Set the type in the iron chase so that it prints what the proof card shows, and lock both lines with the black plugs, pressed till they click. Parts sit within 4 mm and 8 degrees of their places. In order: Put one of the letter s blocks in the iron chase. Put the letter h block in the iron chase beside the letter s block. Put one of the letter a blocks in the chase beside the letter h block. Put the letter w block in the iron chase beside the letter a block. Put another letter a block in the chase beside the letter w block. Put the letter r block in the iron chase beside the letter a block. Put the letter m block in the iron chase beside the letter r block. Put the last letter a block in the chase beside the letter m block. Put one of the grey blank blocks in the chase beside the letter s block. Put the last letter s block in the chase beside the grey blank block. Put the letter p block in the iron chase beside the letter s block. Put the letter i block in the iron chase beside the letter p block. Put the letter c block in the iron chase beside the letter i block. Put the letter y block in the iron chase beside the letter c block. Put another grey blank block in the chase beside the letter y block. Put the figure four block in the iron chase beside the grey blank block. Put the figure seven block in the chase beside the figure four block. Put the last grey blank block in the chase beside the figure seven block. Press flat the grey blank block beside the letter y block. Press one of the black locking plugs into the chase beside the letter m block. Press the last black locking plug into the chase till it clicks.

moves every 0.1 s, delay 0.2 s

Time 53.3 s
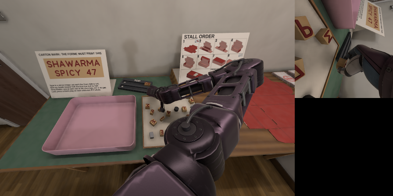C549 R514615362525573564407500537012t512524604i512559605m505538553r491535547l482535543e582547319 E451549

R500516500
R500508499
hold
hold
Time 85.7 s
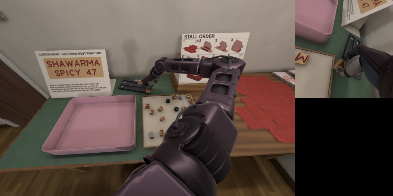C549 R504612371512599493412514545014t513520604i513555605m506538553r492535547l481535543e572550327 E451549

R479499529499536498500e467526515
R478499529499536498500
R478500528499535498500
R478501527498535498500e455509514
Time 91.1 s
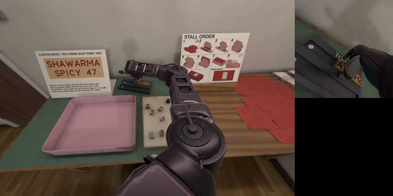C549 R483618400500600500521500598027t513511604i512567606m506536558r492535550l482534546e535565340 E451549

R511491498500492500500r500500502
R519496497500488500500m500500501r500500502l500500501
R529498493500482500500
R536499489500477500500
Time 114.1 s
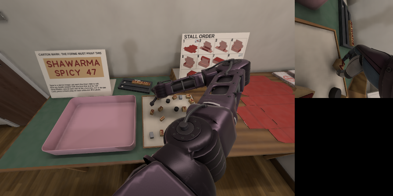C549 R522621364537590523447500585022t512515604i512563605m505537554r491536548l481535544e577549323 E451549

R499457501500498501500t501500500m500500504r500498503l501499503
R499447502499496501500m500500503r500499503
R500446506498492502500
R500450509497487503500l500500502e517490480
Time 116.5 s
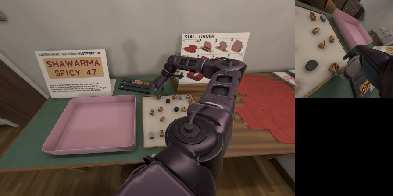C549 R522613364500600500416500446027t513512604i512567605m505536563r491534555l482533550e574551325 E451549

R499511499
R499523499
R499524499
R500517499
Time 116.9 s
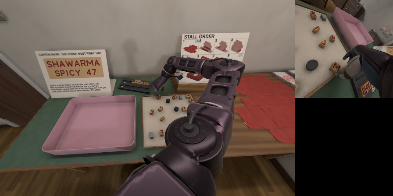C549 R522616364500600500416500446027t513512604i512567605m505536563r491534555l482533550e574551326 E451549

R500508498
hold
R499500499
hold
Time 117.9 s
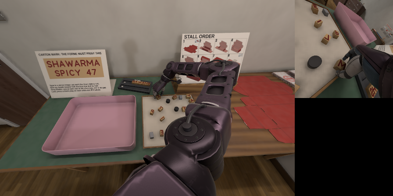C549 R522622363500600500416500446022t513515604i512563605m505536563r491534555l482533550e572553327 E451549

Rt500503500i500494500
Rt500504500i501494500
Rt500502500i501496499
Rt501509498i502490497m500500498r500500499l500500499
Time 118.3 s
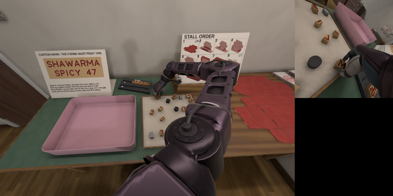C549 R522622363500600500416500446016t513519604i512557606m506536562r491534555l482533550e572553327 E451549

Rt501516496i502484495m500500497r500500497l501500498
R500492499t501518495i502483494
R500479499t501519495i502482494m500500497l501501498
R499472500500501500500m500500497r500500498l501500498
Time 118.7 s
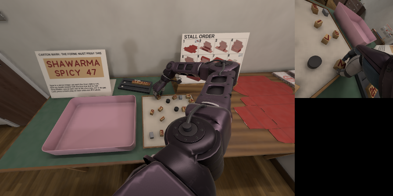C549 R522622363500600500416500446014t513519604i513555605m506537561r491534554l482533549e572553327 E451549

R497477500500503500500r500500498
R494486503500506500500m500500497r500500498l500500498
R490493506499511501500
R486496510499518502500m500500497r500500498l500500498
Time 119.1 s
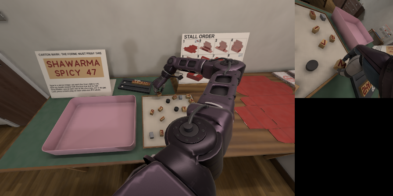C549 R521613364500600500414500449013t513520604i512555605m506537557r492533551l483533546e575551325 E451549

R481498514499524502500
R478498517500529503500
R475499518500532503500t502519495m500501499r500501499l500501499
R474499519500534503500
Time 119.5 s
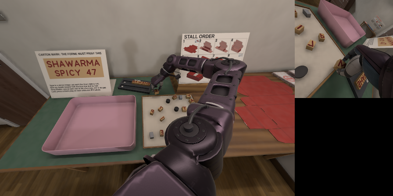C549 R516612368498600499404498473013t513520604i512555605m506537554r492533549l482533544e574551325 E451549

R472499519501535503500
R471499519501536503500
R471499518502535504500m500500499r500501499l500501499
R472499518502535504500
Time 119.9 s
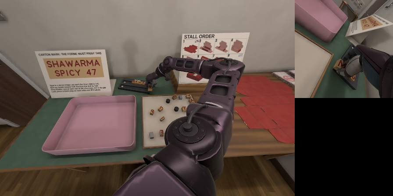C549 R507612375495600500401495513014t513520604i512555605m506538553r492534548l482534544e574551326 E451549

R472499519503535503500
R471499519503535503500
R471499519504535502500r499501499
R471499519504535502500e469512517
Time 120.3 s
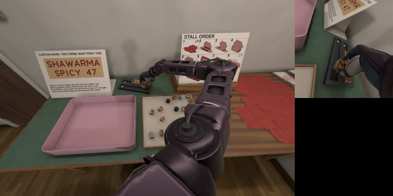C549 R496612383492600505418491557014t513520604i512555605m506538552r492535548l482535543e570554329 E451549

R472499519504536502500
R472498519505535502500
R472500518505535501500
R473500519504534500500
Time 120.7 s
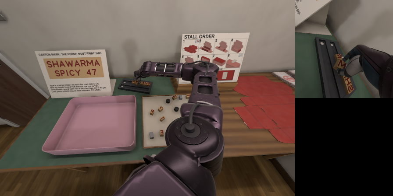C549 R485612391493599512453486587014t513520604i512555605m506538552r491536547l482535543e558559335 E451549

R475501518504532499500
R479503515503527499500
R483506511503521499500
R488507507502516499500
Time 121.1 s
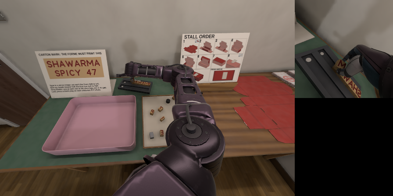C549 R474612398499598519497481598014t513520604i512555605m506538552r491536547l482535543e538566340 E451549

R492506504502510499500
R496503502501505499500
R499501500501502499500
hold
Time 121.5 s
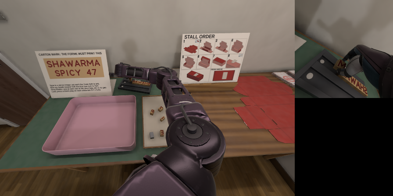C549 R469615402504598521519479596014t513520604i512555605m506538552r491536547l482535543e524569340 E451549

hold
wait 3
R501498498
hold
hold
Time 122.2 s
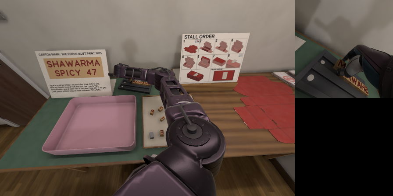C549 R469615403505598521521478595014t513520604i512555605m506538552r491536547l482535543e523569340 E451549

R500499499
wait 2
R500505499
R500511499
R500512499e499503499
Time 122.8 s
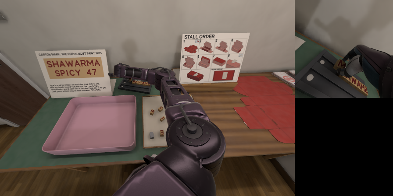C549 R469615403505598521521478595014t513520604i512555605m506538552r491536547l482535543e523569340 E451549

R500509498e499501500
R500504496501500501500
R500501495499500501500
R501500499493500502500
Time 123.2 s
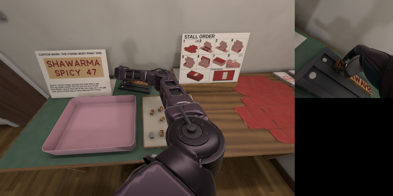C549 R469619402505598521521478595014t513520604i512555605m506538552r491536547l482535543e522570340 E451549

R500502502486500503500
R500502503484500504500
R501501503486500503500
R504501501492500502500
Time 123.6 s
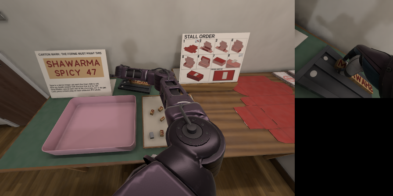C549 R469620402503599513521487597013t513521604i512556605m506538552r491536547l482535543e522570340 E451549

R506501500
R506500499
R503499499500500500500
hold
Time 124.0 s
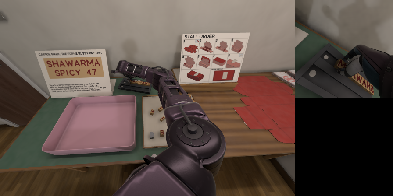C549 R470621403500600500521500598013t513521604i512556605m506538552r491536547l482535543e521569340 E451549

hold
R500498499t501513496i502486496
Rt501505499i501495499
R500498499t500499500i500501500
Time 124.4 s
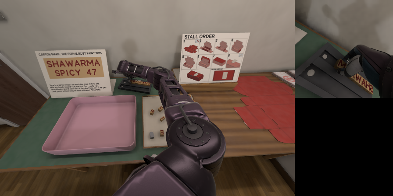C549 R471621403500600500521500598013t513521604i512556605m506538552r491536547l482535543e522569340 E451549

Rt500497500i500503500
R500498498t500495500i500505500
R500495498t500493500i500508500m500499504r500499503l500499503
R500485499t500496500i500506500m500499505
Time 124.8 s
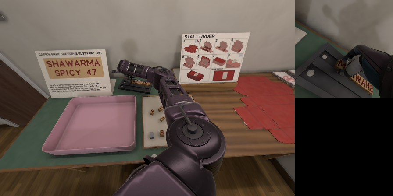C549 R471621403500600500521500598016t513519605i512558606m506538552r491536547l482535543e522569340 E451549

R500475499t500499500m500500505r500498506l501498505e503483504
R502476498500499500500m500500505l500500503e506481504
R506483496500496499500m499500505r500500503e512484503
R515492492500491499500r500500502l500500501e526488502
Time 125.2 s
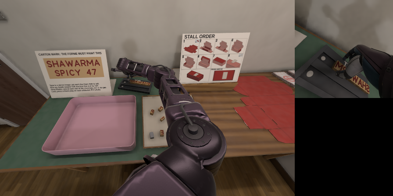C549 R471614403500600500521500598024t513514605i512565606m506537557r491534551l482533547e523564341 E451549

R524495487499486498500e539490500
R537497481499479497500i500499500m500500501r500500502l501500501
R547497475500473496500l501500501
R555499471500469496500
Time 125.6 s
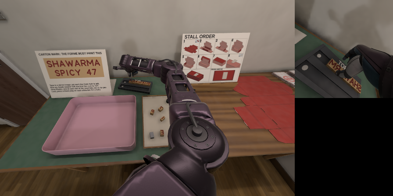C549 R476612400502600500511500599024t513514605i512565606m505536562r491534554l481533548e532561341 E451549

R559500469500466496500
R561500470501465496500l500499501
R561499470501465496500
R561498469502464496500
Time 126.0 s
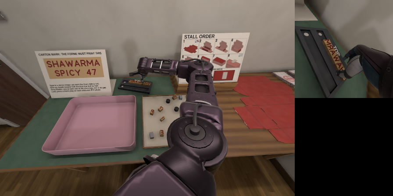C549 R497612391507600502471500596023t513514605i512564606m505536562r491534555l482533549e559556335 E451549

R559497469502465496500
R557494471503466497500
R555490474503468498500e531482459
R555483476503469498500e529494457
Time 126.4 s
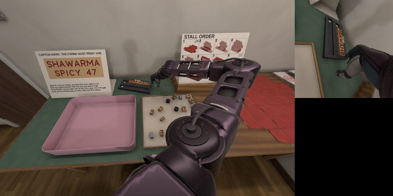C549 R520611379510599509430500571023t513514605i512564606m505536562r491534555l482533550e582547318 E451549

R555477475503469498500e527506456
R556484473504467499500
R557503471504466499500
R556517473504466500500
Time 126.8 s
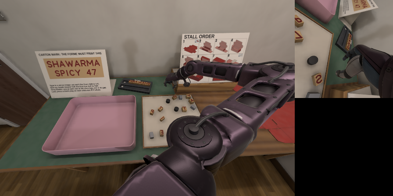C549 R543605369508598517407501536023t513514605i512564606m505536562r491534555l482533550e594543301 E451549

R552520476504468500500
R544516480503473500500
R536511483502478500500
R526507488501484500500e499500503
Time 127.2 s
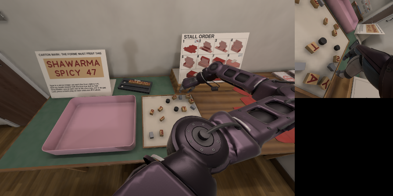C549 R564609359498597525400500492023t513514605i512564606m505536562r491534555l482533550e599552289 E451549

R516504493501490499500e499496503
R508502496500495499500e499495504
Re499497503
hold
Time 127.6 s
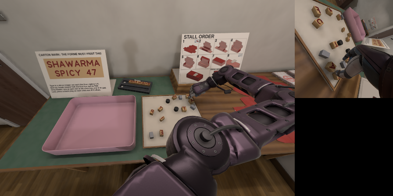C549 R576613354491596527405500468023t513514605i512564606m505536562r491534555l482533550e600553289 E451549

hold
hold
hold
hold
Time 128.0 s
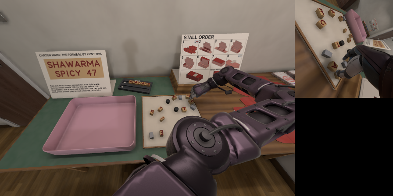C549 R576614354491596526405500468023t513514605i512564606m505536562r491534555l482533550e600553289 E451549

R498499501
hold
hold
R498500500
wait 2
R497513500501499500500e498498508
R497525501501498500500
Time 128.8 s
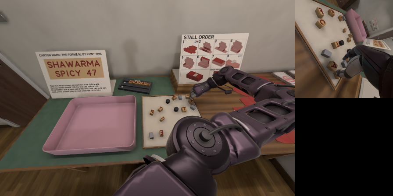C549 R576614354491596526405500468023t513514605i512564606m505536562r491534555l482533550e599553289 E451549

R498527501
R498518500
R498509499
hold
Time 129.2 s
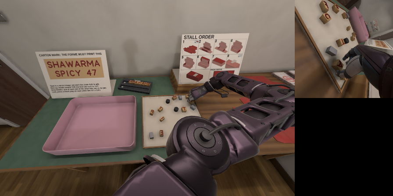C549 R575623354490596527406500466023t513514605i512564606m505536562r491534555l482533550e598555292 E451549

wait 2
Rt500505500i500494500
hold
Rt500505500i500494500
Rt500504500i500493500
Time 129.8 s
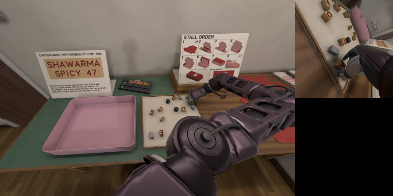C549 R575623354491596527406500466020t513516605i512562606m505536562r491534555l482533550e598555292 E451549

Rt499504500i500494500
Rt500504500i501493500
Rt500502500
Rt501506498i501492497
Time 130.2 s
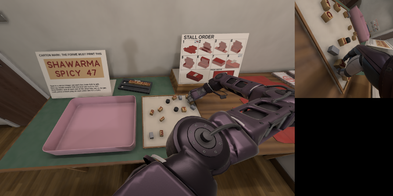C549 R575623354491596527406500466013t513521605i513555606m505536562r491534555l482533550e598555292 E451549

Rt501514496i502486495m500500498r500500497l501500498
Rt502519494i503482493m500500497
R499492500
R498479499t502519495m500500497r500500498l501500498
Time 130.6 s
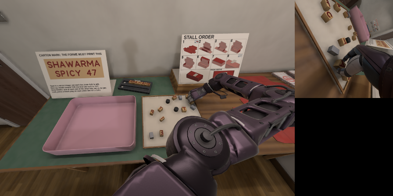C549 R575623354491596527406500466011t513521604i513553605m505536562r491534555l482533550e598555292 E451549

R497473499m500500497r500500498
R494476501r500500498l501500498
R486484503m500500497r500500498l500500498
R475491504499499500500
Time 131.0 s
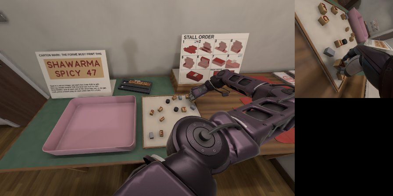C549 R575616354491596527406500466010t513522604i514553605m505537557r491534552l483533547e599552291 E451549

R461496504500498500500m500500498r500500498l500500498
R448498505500497500500m500500498r500501498l500501498
R438498505500497500500
R431499505500497500500
